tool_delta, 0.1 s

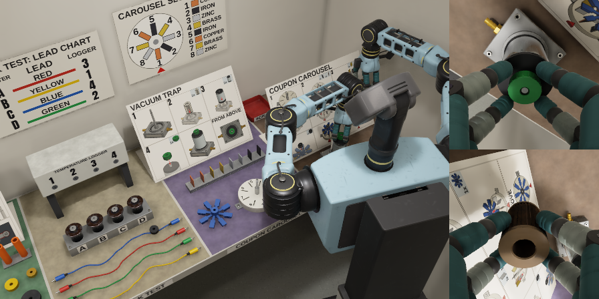R 448 1098 1374, -1 100 0, 27 0 -96, 20, tips 18 -18 130, 19 18 131, -19 19 130, -19 -19 130. L 352 1190 1215, 1 100 0, 35 0 94, 19, tips 18 18 131, 19 -18 131, -19 -18 131, -19 18 131. Base. Camera 1315, -4 71 70, 100 5 0

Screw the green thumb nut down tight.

R500500500500500500485t500507498i504489496m504488496r504512496 L500500500500500434499t500501500i500499500m500499500r500501500
